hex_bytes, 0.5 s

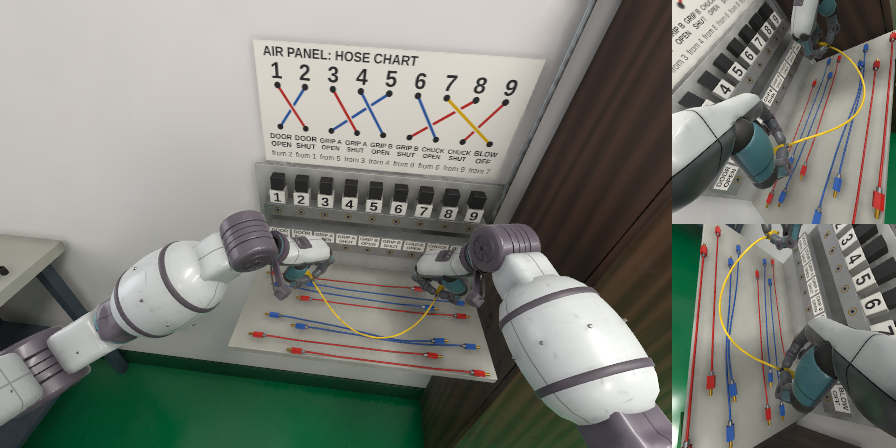R 274 586 474, 29 95 9, -71 15 69, 0, tips 25 45 133, 28 72 136, 9 55 79. L -38 568 497, -3 98 21, -76 11 -64, 0, tips 24 -45 133, 28 -72 135, 9 -56 79. Base. Camera 708, 3 63 78, 100 -4 0

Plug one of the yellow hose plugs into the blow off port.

6D070B8449426F5443FFF7F77E18107F281B81080180C7E9AE24A77148D387DC4CFFF800800800800800800800800800800800800
